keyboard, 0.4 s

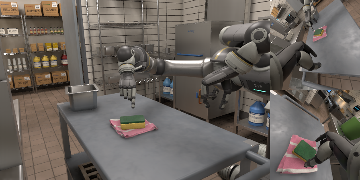R -22 243 787, 0 100 0, 8 0 -100, 53, tips 12 -5 104, 13 84 105, 5 37 62, -8 34 55, -18 32 50. L 209 187 549, 0 100 0, 86 0 -52, 12, tips 13 -22 104, 13 -57 105, 5 -37 62, -8 -34 55, -17 -32 50. Camera 1201, -1 24 97, 100 4 0

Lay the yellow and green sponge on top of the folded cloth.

R> r53 w67
